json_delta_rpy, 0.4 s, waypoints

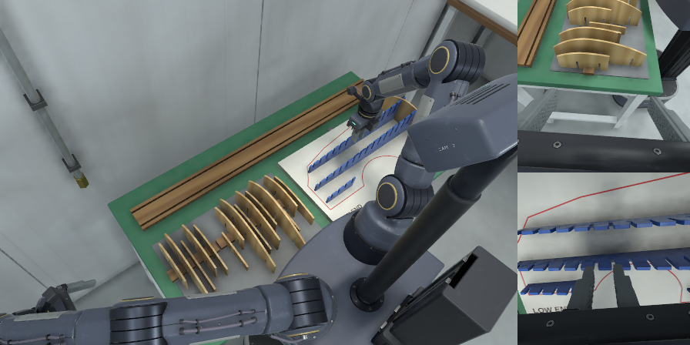R 329 -425 141, 0 0 -100, -11 -99 0, 23. L 395 510 211, -9 -76 -64, -99 11 0, 110. Base. Camera -22 465 1191, 37 -42 -83, -69 -72 5

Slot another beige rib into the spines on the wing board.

{"right": {"position": {"x": 14.7, "y": 147.8, "z": 0.7}, "rotation": {"roll": 0.4, "pitch": -0.2, "yaw": 0.0}, "grip": 0.18}, "left": {"position": {"x": -0.2, "y": 0.2, "z": 0.0}}, "base": {"forward": -0.1, "left": 0.0, "turn_left": 0.0}}
